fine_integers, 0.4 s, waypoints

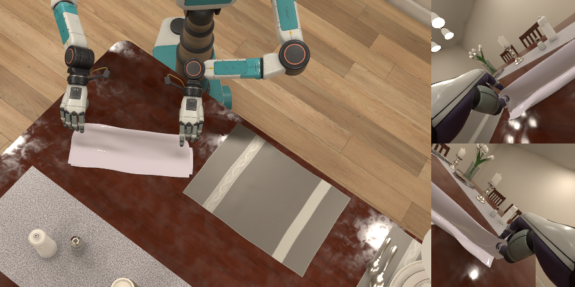R 463 -472 77, 47 -10 -88, 86 -18 48, 0, tips 17 44 120, 21 60 122, 4 51 124, -13 51 120, -28 60 108. L 533 -145 75, 46 -10 -88, -86 18 -48, 0, tips 19 -52 119, 21 -82 124, 4 -48 123, -12 -62 120, -27 -63 108. Camera 1191 -333 1557, -38 18 -91, 17 98 12
46268,-47222,7702,21109,17182,4329,0,1702,4404,12015,2122,5955,12151,422,5070,12374,-1261,5145,11958,-2801,6035,10774,53322,-14515,7510,-17470,21634,-5499,0,1927,-5220,11891,2059,-8196,12352,363,-4803,12306,-1231,-6198,11955,-2715,-6327,10804

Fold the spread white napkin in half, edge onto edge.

44136,-46759,4669,20472,16654,5014,0,1602,4981,11731,2116,5848,12123,462,4635,12145,-1260,5149,11957,-2798,6052,10776,51171,-14065,4498,-17009,20984,-6359,0,1659,-5515,11748,2048,-8212,12370,415,-4368,12084,-1230,-6202,11954,-2711,-6345,10795
